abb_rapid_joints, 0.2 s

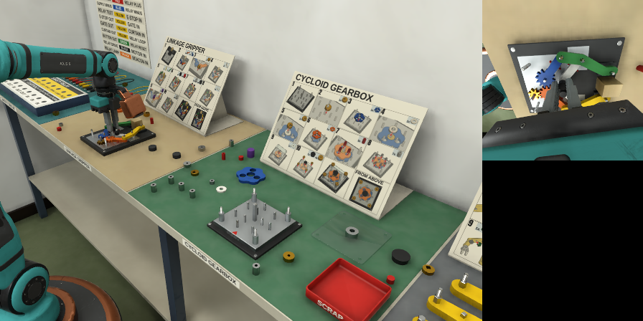R joints -6 -7 113 0 73 105, 574 52 896, 0 0 -100, 99 -16 0, 15. Base. Camera -370 -927 1498, 77 39 -50, 45 -89 0
MoveAbsJ [-5.8,-6.7,113.4,0.0,73.2,104.9], vmax, fine, tool0;
g_MoveTo 15.0;
Set_base [0.0,0.0,0.0];

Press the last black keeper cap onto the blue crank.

MoveAbsJ [-5.9,-6.5,114.1,0.0,72.4,105.0], vmax, fine, tool0;
g_MoveTo 0.0;
